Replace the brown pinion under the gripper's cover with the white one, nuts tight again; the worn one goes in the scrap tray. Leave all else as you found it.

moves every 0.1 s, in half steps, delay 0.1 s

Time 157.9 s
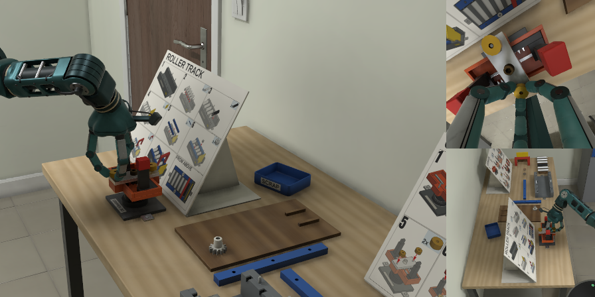C522 R446635553500600500454500411019t500483652i516509652m485509652e377581565

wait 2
Rt500507497i491495496m508496496
Rt500501500i499500500m501500500
R500500500500502500500t500499500i501500500m499500500
R500500500500510500500t500498500i501501500m499501500
R500500498500546502500t500498499i501501499m499501499
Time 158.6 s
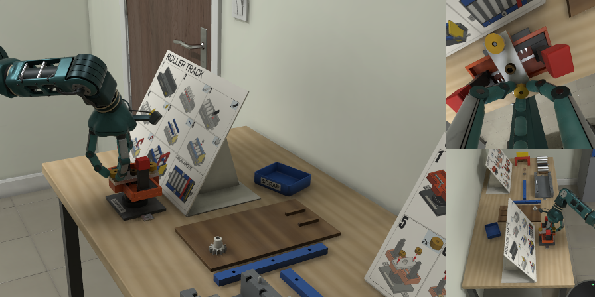C522 R446635553500600500455500411023t500481653i517510653m483510652e378580564

R500500498500584502500t500498500i502501500m498501500
R500500500500606500500t500496500i504502500m496502500
R498500502498612498500
R500500502498612498500
R500500502498604498500
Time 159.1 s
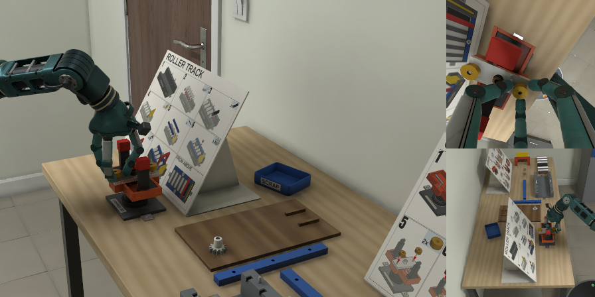C522 R446635553499600500409499459031t500476653i521512653m480512652e369584569

R502498500498568498500
R502500500
R502500500
hold
Rt500503500i497498500m502499500
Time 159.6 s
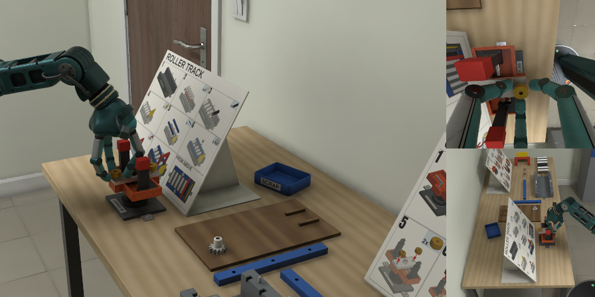C522 R447635553500600500400500508033t500475653i522512653m479512652e366584572

R500500500500500500500t500506500i495497500m504498500
hold
R500500500t500506500i495497500m504498500
Rt500506500i499500500m504498501
Rt500500499m502499500
